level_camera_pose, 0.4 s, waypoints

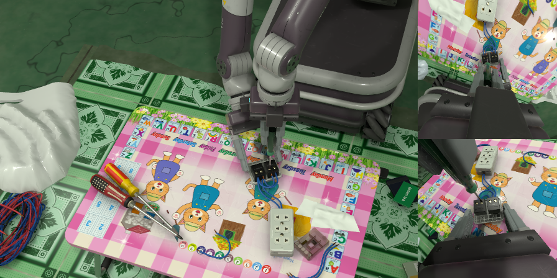R 39 1153 844, 23 65 -73, -96 0 -30, 67. L 60 1045 826, -5 100 -5, -100 -4 6, 19. Camera 1429, -5 78 62, 100 7 0
R510788461523565427404500470067 L515761457495600495400496506019

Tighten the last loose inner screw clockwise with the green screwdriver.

R510788461524565427405501470055 L513759456495600495400496506000
